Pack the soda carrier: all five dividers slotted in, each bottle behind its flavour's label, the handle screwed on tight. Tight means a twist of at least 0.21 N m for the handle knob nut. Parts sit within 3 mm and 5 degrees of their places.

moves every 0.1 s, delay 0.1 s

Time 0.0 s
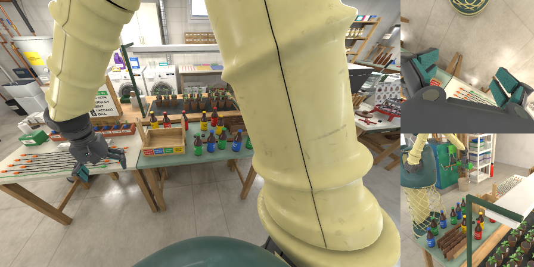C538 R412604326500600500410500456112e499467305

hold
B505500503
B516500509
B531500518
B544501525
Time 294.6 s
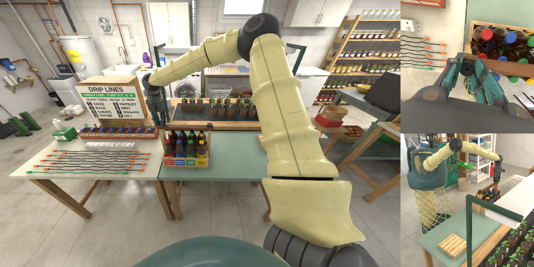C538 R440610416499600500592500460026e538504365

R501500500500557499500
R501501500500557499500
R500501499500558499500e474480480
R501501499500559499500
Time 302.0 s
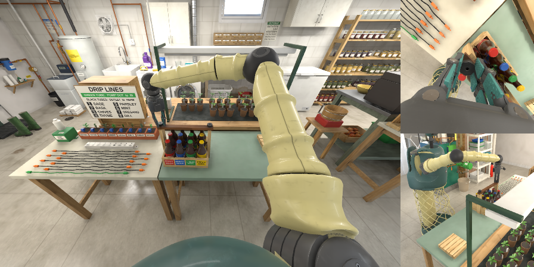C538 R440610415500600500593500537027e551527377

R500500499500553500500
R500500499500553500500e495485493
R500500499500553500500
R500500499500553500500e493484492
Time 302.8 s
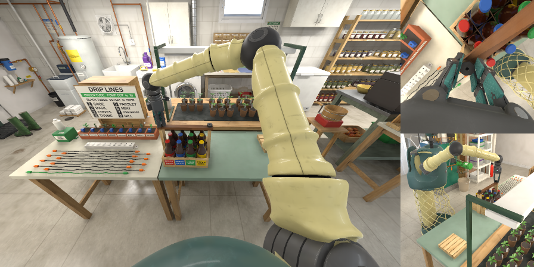C538 R440610415500600499533500406027e544512370

R500500499500555500500
R500500499500556499500e484480486
R500500500500556499500
R500500500500556499500e481480484
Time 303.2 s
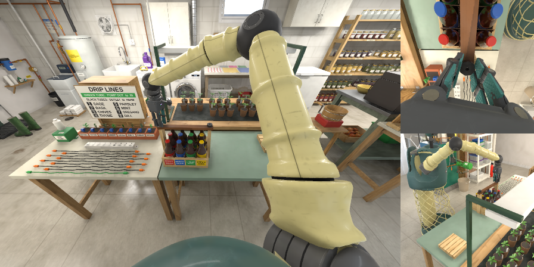C538 R440610415499600500453499412027e537503364

R500500500500558499500
R500500500500558500500
R500500500500558499500e474480479
R500500500500559499500
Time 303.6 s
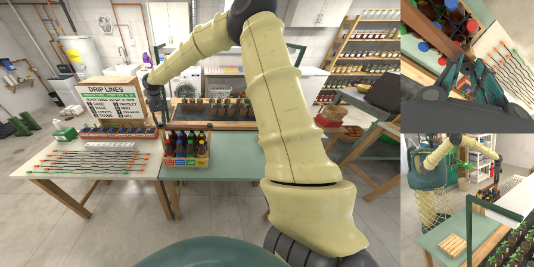C538 R440610415499600500400499490027e527495356

R500500500500558500500e471483478
R500500500500558499500
R500500500500557499500e468487476
R500500500500558499500
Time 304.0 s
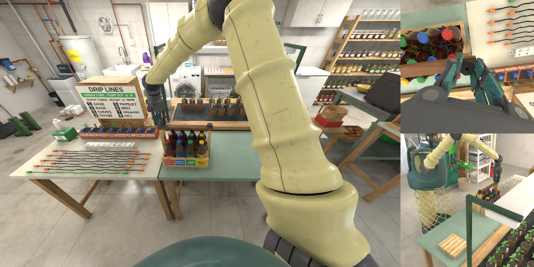C538 R440610415499600500429499570027e515488346

R500500500500558499500
R500500500500558499500e464493475
R500501500500558499500
R500501500500558499500
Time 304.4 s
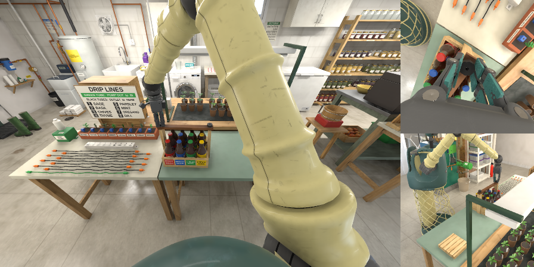C538 R440610415499600500498500600027e500485335

R500501500500558499500e462502476
R500500500499558499500
R500500500499552499500
R500500500500531499500
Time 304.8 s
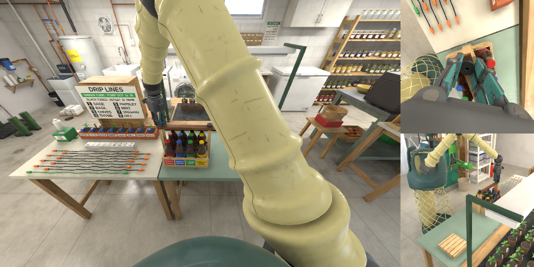C538 R440610415499600500573501568027e484486325

R500500499500510499500
hold
hold
R500500500500499499515
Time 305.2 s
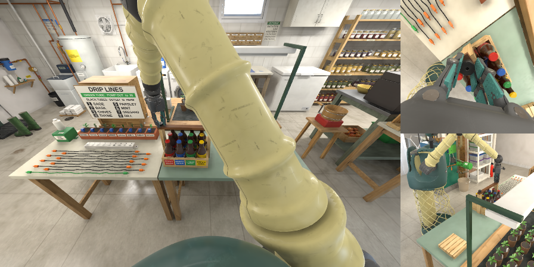C538 R440610415499600500579500561027e482486324

R500500500500499499513
hold
hold
R500500499500495500500
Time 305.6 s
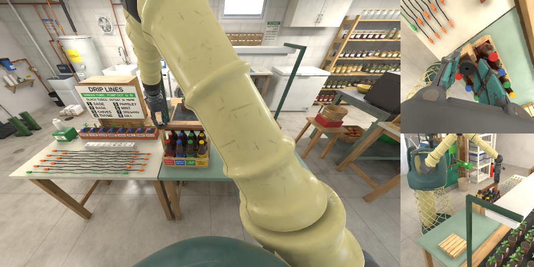C538 R440610415500600500579500562040e482487324

R500500499500475500500e518496511
R500500500500455500500
R501500501500445500500
R501500500500444500500e537498524
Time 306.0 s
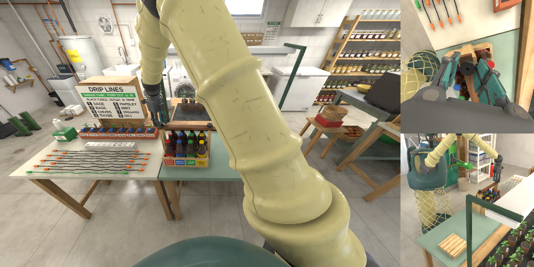C538 R440610415500600500523500597040e492485330

R500499499500445500500
R500499499500445500500
R500500500499444500500e535505525
R499500500499445500500
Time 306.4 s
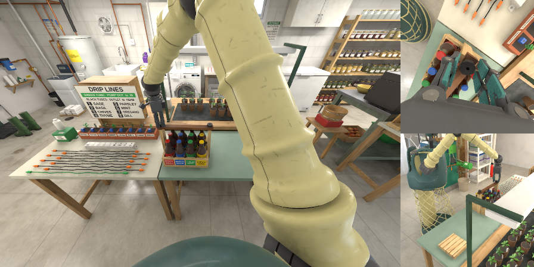C538 R440610415500600500452500588040e507486341

R500500501500445501500e535510525
R500500500500445500500
R500499499500444500500e532515524
R499500499500445500500
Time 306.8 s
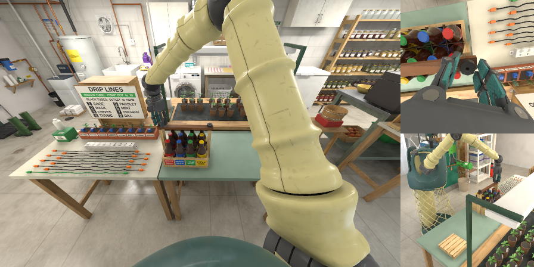C538 R440610415500600500401500512040e521491351

R500501500499445500500
R500500500499445500500e527519522
R500500499500444500500
R500500499500445500500e524520519
